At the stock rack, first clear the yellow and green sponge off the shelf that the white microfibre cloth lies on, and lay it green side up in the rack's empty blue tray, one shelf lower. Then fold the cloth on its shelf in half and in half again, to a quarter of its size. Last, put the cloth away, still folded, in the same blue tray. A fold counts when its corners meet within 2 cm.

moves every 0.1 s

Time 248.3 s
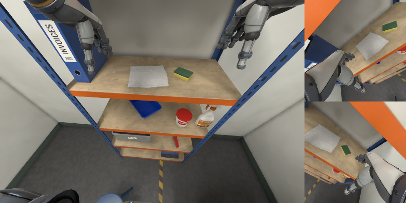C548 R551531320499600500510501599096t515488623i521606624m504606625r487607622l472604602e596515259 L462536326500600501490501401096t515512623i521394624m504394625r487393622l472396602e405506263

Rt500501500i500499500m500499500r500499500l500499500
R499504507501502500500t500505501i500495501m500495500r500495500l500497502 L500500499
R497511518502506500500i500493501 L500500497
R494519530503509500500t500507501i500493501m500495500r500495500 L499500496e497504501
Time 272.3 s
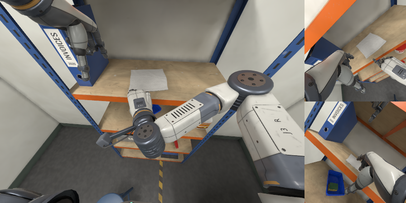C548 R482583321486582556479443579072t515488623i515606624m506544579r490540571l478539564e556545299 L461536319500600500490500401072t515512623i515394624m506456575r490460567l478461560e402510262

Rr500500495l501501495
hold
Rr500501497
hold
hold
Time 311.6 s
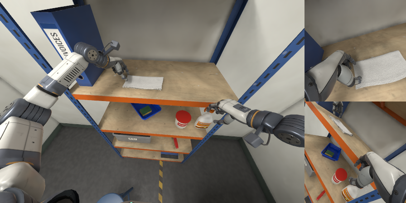C548 R567598315486594531462466586025t515519624i515575625m506543574r490540566l479539559e609533225 L462584374541591503501503400028t515483624i515424625m506456574r490460566l479461559e410562293

L499520494500499500500
L500517498
L500511500
L500506500
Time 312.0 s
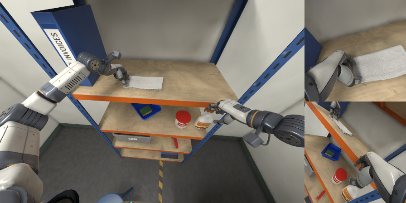C548 R567598315486594531462466586025t515519624i515575625m506543574r490540566l479539559e609533225 L462591373541591504502503400028t516483624i515424625m506456574r490460566l479461559e408564291

hold
hold
Lt499496500i500504500
hold
Li500504500
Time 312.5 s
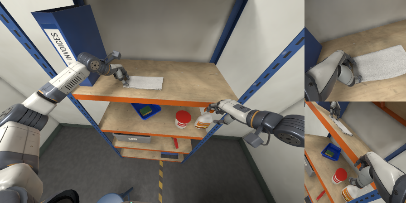C548 R567598315486594531462466586025t515519624i515575625m506543574r490540566l479539559e609533225 L462591373541591504502503400024t517480624i515426625m506456574r490460566l479461559e408564291

Lt499496500i500505500
hold
Lt498496500i499505500
Li499505500
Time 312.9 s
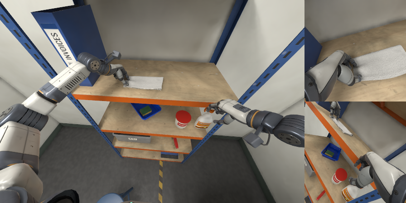C548 R567598315486594531462466586025t515519624i515575625m506543574r490540566l479539559e609533225 L462591373541591504502503400019t517478624i515431626m506456574r490460566l479461559e408564291

Lt498496500i500505500
Lt498496500i500506500
Lt498501500i500506500
Li500506500
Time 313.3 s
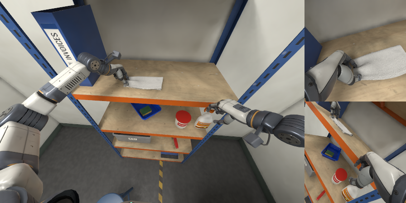C548 R567598315486594531462466586025t515519624i515575625m506543574r490540566l479539559e609533225 L462591373541591504502503400015t517476624i515437626m506456574r490460566l479461559e408564291

Li501507500
L500504500i501507500
Li501507499
L500504500499500500500i501507499
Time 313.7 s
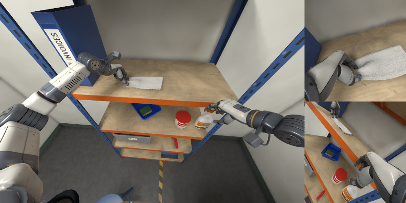C548 R567598315486594531462466586025t515519624i515575625m506543574r490540566l479539559e609533225 L462591373541591504502503400011t517477624i516444626m506456574r490460566l479461559e408564291

Li501506499
hold
Li500504499
Li500504499
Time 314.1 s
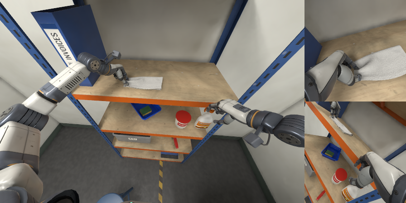C548 R567598315486594531462466586025t515519624i515575625m506543574r490540566l479539559e609533225 L462591373541591504503503400009t517477624i517449625m506456574r490460566l479461559e408565291

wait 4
Lt499490498i501507497r500500499
Lt500477494i503518491m500500497r500500497l500500498
Lt502467488i506527484l501500497
Lt501468488i505527484m500500497r500500497
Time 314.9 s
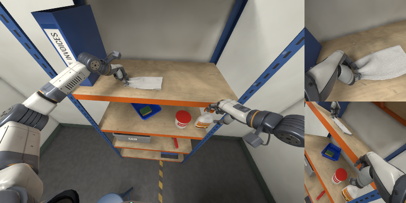C548 R567598315486594531462466586025t515519624i515575625m506543574r490540566l479539559e609533225 L462591373541591503503503400003t517472624i518452624m506456572r490460564l479461558e408565291

Li505527484m500500497r500500497l501499497
L501500500500500502500t502469488i506528484m500500497r500500497
L504492500499501508500m500500497r500500497l500500498
L507483500499502514500t502468488i506529483m500500497r500500497l500500498
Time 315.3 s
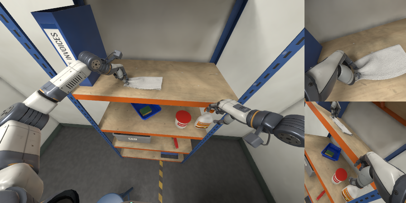C548 R567598315486594531462466586025t515519624i515575625m506543574r490540566l479539559e610533225 L463590372537593503502502400003t517472624i517453624m506456568r490460560l479460555e409563292

L510477500499502517500t502467487i506529482m500500497l500500498
L511477500499502518500t502465486i507530481m500500497r500499498l500499498
L512479499499502518500m500500497
L513483499500503518500m500499498r500499499l500499499
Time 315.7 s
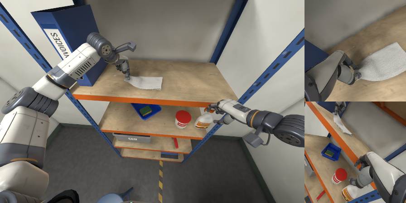C548 R567598315486594531462466586025t515519624i515575625m506543574r490540566l479539559e609533225 L466582372515599501499501400002t517472624i517453624m506456565r490460558l479460552e417556300

L514486499501503518500m500499498r499499499l500499499
L515488498502504518500
L516488498502504518500r500499499
L515490498501504517500r500499499
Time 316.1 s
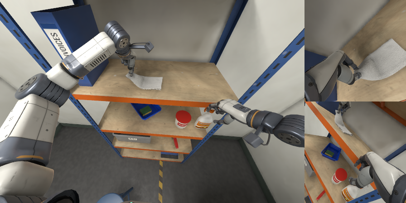C548 R567598315486594531462466586025t515519624i515575625m506543574r490540566l479539559e609533225 L472575372485599503493501400003t517471624i517453624m506455562r490458557l478458551e427549305

L516491498501504517500
L516493498502504517500r500499499
L517495498502503517500
L517498498502503518500
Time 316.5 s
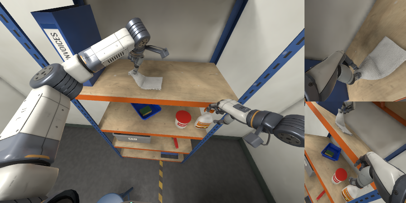C548 R567598315486594531462466586025t515519624i515575625m506543574r490540566l479539559e609533225 L478572371461592506487501401002t517471624i517453624m506455562r490457556l478458551e438544308

L520501498502504518500
L522504497503504517500e529493503
L522507497503503517500
L523511497503503517500
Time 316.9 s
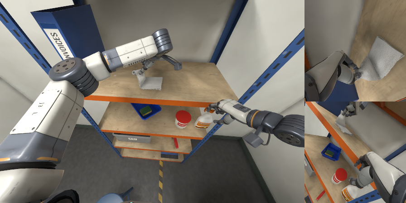C548 R567598315486594531462466586025t515519624i515575625m506543574r490540566l479539559e609533225 L486572370439578512482501402002t518471624i517453624m506455562r490457556l478458551e451542309

L523513497504503517500
L523515497504503516500
L520515497503503515500
L517516498502502512500
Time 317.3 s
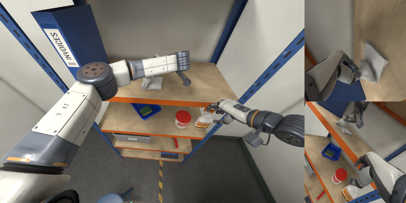C548 R567598315486594531462466586025t515519624i515575625m506543574r490540566l479539559e609533225 L495578369423561518477500403002t518471624i517452624m506455562r490457556l478458551e465545308

L514516499502501508500
L510515499501501505500
L505508499
hold
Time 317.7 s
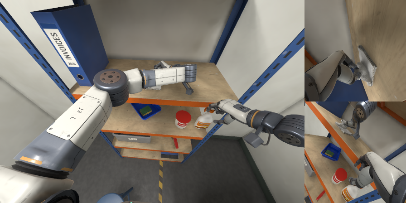C548 R567598315486594531462466586025t515519624i515575625m506543574r490540566l479539559e609533225 L499583368418553520476500403002t518470624i517452625m506455562r490457556l478458551e472548306

hold
hold
hold
L507501500501501501500
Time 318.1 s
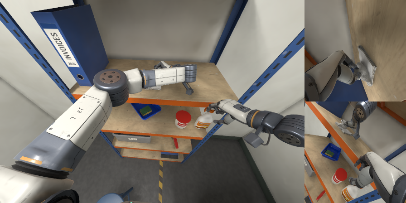C548 R567598315486594531462466586025t515519624i515575625m506543574r490540566l479539559e609533225 L499583368418553520476500403002t518470624i517452625m506455562r490457556l478458551e472548307

L514501499501502502500e514507497
L517501498501502503500
L515501498500502502500
L509501499
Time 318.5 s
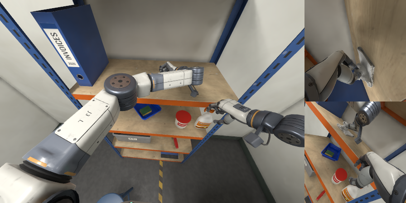C548 R567598315486594531462466586025t515519624i515575625m506543574r490540566l479539559e609533225 L505583368417551523473500404002t518470624i517452625m506455562r490457556l478458551e478550304

hold
L500500500
hold
hold
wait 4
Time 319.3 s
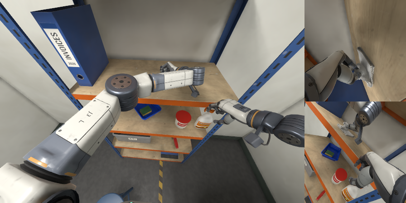C548 R567598315486594531462466586025t515519624i515575625m506543574r490540566l479539559e609533225 L506583367417551523473500404002t518470624i517452625m506455562r490457556l478458551e479550304

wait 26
Lt501468487i506530482
L501500500t500479493i503516492m500501503r500501502l500501501
Lt498501499i499488501m500501506r500501504l501502505
L502500500t498514500i498474501m500502509r500502508l500501505
Lt497518501i498469500m500501508l500501504
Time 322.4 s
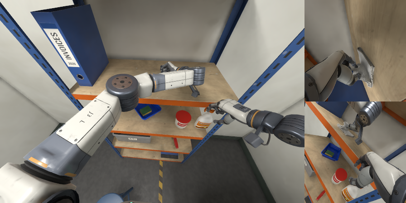C548 R567598315486594531462466586025t515519624i515575625m506543574r490540566l479539559e609533225 L506583368417551523473500404016t516477624i516434626m506457570r490459562l478460556e480550304

L502499500i498476499m500501504r500500504
L503495500500499497500t499506500i499491499m500500502r500500502l500500502
L504490500499497492500t500501500i500501500m500499502r500500502
L504485500497495488500t500499500l500500502
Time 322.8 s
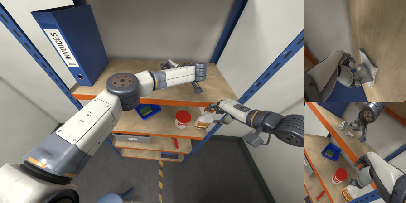C548 R567598315486594531462466586025t515519624i515575625m506543574r490540566l479539559e609533225 L508581367420557520476501403033t515487624i515420625m506457574r490460565l478460558e480549303

L504482500497494485500
L503483501498492484500l501500501
L500487502500491483500l501500501e499487501
L498492501502490484500e494488502
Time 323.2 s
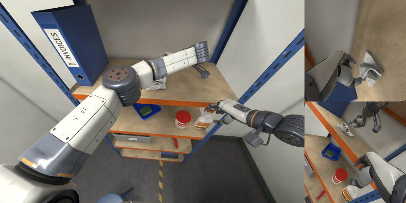C548 R567598315486594531462466586025t515519624i515575625m506543574r490540566l479539559e609533225 L509575367433573511487502401032t515486625i515421625m506456575r490459566l479460559e481544303

L497495501503489485500e493492502
L497497501503489486500e494493502
L497497501503488486500
L497497501503488485500e491494502
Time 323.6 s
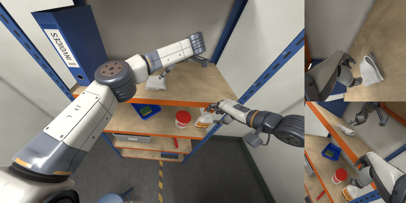C548 R567598315486594531462466586025t515519624i515575625m506543574r490540566l479539559e609533225 L509574367452587504507508401032t515486625i515421625m506456575r490460566l479460560e478541304

L496498500503488485500
L495498501504489486500e487494504
L496498500504489486500e487494504
L496498500503488486500e487492502
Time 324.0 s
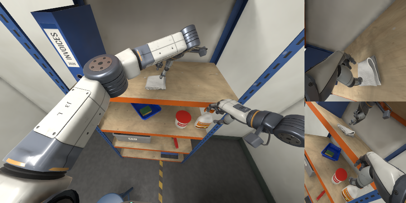C548 R567598315486594531462466586025t515519624i515575625m506543574r490540566l479539559e609533225 L508573368471596502527510404032t515486625i515421625m506456575r490460566l479460560e472538305

L496498500503488485500
L496498501503489486500e485495502
L496498500503489486500e485496502
L496498500504488485500e484499503
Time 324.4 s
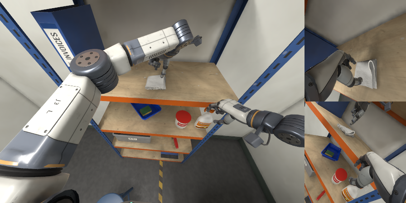C548 R567598315486594531462466586025t515519624i515575625m506543574r490540566l479539559e609533225 L507572368492600504545507411032t515486625i515421625m506456575r490460566l479460560e466536307

L496498500503489486500
L497499500502491489500
L498500500502493491500
L499500500
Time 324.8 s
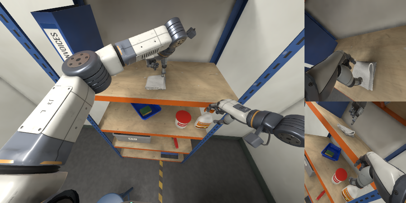C548 R567598315486594531462466586025t515519624i515575625m506543574r490540566l479539559e609533225 L506572368507599508556502417032t515486625i515421625m506456575r490460566l479460560e460537308

hold
L500499500500500500500
hold
L500502500
L500511499499499501500
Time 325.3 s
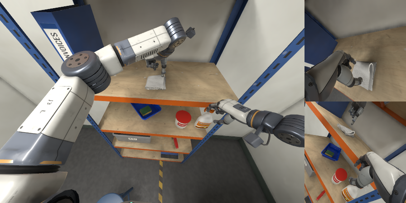C548 R567598315486594531462466586025t515519624i515575625m506543574r490540566l479539559e609533225 L506572368508599508557502418032t515486625i515421625m506456575r490460566l479460560e460537308

L499522499499497502500
L500526499499496502500
L500525499499497501500
L499522499499498501500
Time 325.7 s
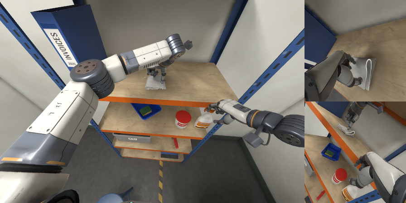C548 R567598315486594531462466586025t515519624i515575625m506543574r490540566l479539559e609533225 L506584367505600506560502420032t515486625i515421625m506456575r490460566l479460560e461542308

L499518500
L500516500
L500515500
L500510500
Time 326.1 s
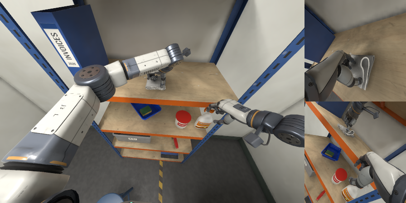C548 R567598315486594531462466586025t515519624i515575625m506543574r490540566l479539559e609533225 L506589368504600507561503421032t514486624i515421625m506456575r490460566l479460560e461546309

Lt501500500
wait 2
Lt501495500i500505500
hold
Li500505500
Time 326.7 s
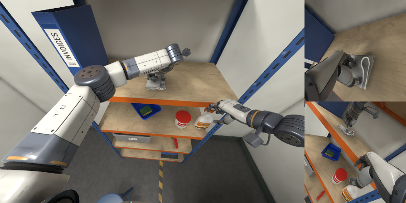C548 R567598315486594531462466586025t515519624i515575625m506543574r490540566l479539559e609533225 L506589368505600506561502421030t515484624i515423625m506456575r490460566l479460560e461546309

R500500501 Lt500495500i500505500
Li500506500
Lt501500500
Lt500501500i500506500
Li500506500
Li500507500
Li500507499
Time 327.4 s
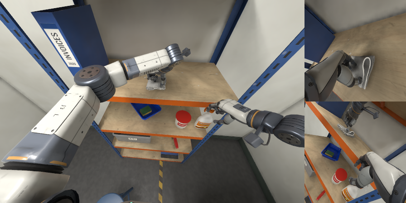C548 R567598315486594531462466586025t515519624i515575625m506543574r490540566l479539559e609533225 L506589368505600507561502421026t515484624i515430626m506456574r490460566l479460560e461546309

Li501508499
Li501507499
hold
Li500505500
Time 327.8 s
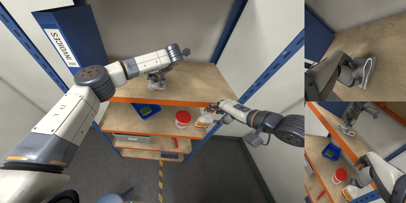C548 R567598315486594531462466586025t515519624i515575625m506543574r490540566l479539559e609533225 L506589368505600507561502421023t515484624i516437625m506456574r490460566l479460560e461546309

hold
Li500505500
Li501506500
Li501506500
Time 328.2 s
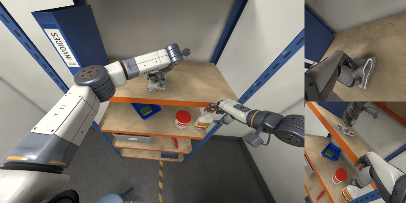C548 R567598315486594531462466586025t515519624i515575625m506543574r490540566l479539559e609533225 L506589368505600507561502421021t515485624i516442626m506456575r490460566l479460560e461546309

Li501507499
Li501507499
Li501507499
Li501506499
